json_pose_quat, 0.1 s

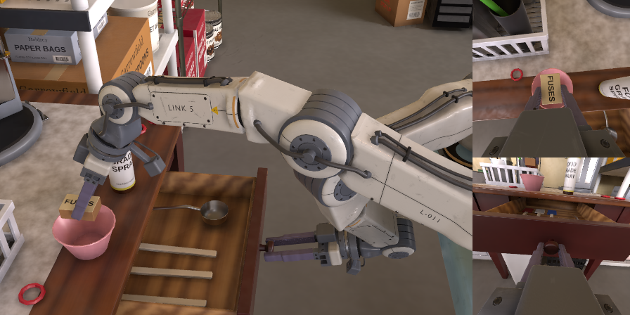R 641 -100 670, 97 -1 -26, -1 -100 -1, 29. L 962 2 855, 44 0 -90, -1 -100 0, 39. Camera 609 671 1502, 10 -78 -61, -99 -12 -1
{"right": {"position": [0.641, -0.100, 0.670], "rotation": [0.002, 0.794, -0.006, 0.608], "gripper": 0.029}, "left": {"position": [0.962, 0.002, 0.855], "rotation": [0.001, 0.974, -0.004, 0.227], "gripper": 0.039}}

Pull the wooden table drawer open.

{"right": {"position": [0.640, -0.098, 0.671], "rotation": [0.001, 0.793, -0.001, 0.609], "gripper": 0.049}, "left": {"position": [0.962, 0.001, 0.856], "gripper": 0.029}}
